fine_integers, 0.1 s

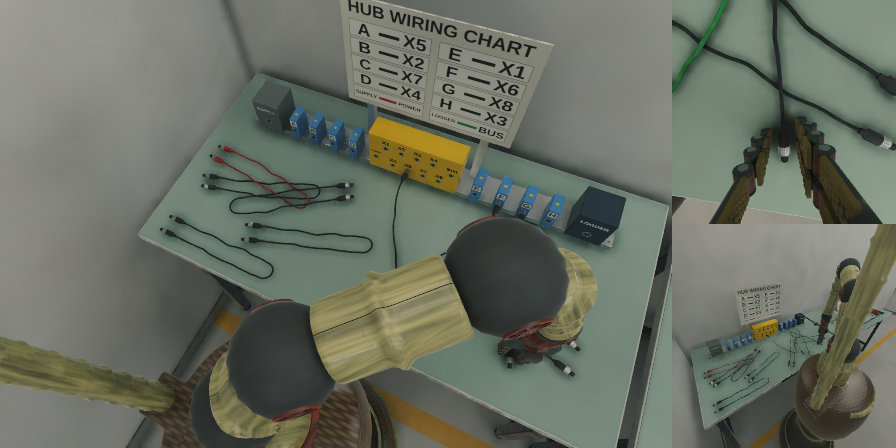R 384 -385 873, 0 0 -100, 24 -97 0, 28. Base. Camera 76 -202 1923, 37 27 -89, 44 -89 -9
38436,-38469,87275,-31178,-3754,68,2815,0,0,0

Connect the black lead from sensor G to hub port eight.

38531,-38476,87292,-31179,-3753,-48,714,18,-4,2
